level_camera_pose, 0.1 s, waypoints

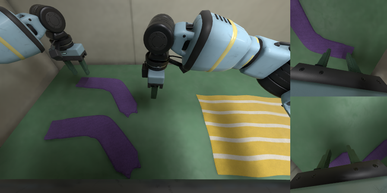R 35 320 292, 0 100 4, -8 4 -100, 49. L -297 322 408, 4 100 0, -100 4 5, 49. Base. Head 0 51. Camera 1245, 0 78 63, 100 0 0
R509580323500600504492504400049 L426580352504600500400504505049 B500500500 E500500

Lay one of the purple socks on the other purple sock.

R499584319499600504525505403049 L420584356504600500400504506049 B500501500 E502501
